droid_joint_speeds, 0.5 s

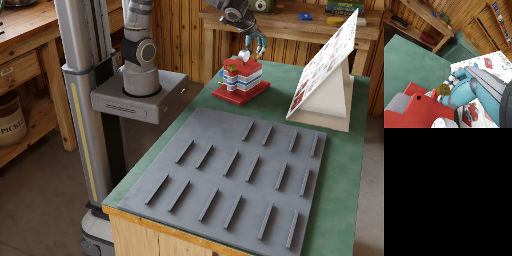R joints -69 3 -57 113 41 44 -68, 438 171 124, 0 0 -100, 56 83 0, 22, tips 13 22 104, 19 58 105, 3 57 105. Torso joints 490. Base. Camera 728 -1112 657, -32 77 -55, 92 38 -1

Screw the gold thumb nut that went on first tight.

[0.00, 0.00, 0.00, 0.00, 0.00, 0.00, 0.00, 0.57, -0.012, -0.046, 0.009, 0.003, 0.036, 0.007, -0.001, 0.024, 0.003, 0.000, 0.000, 0.000, 0.000]
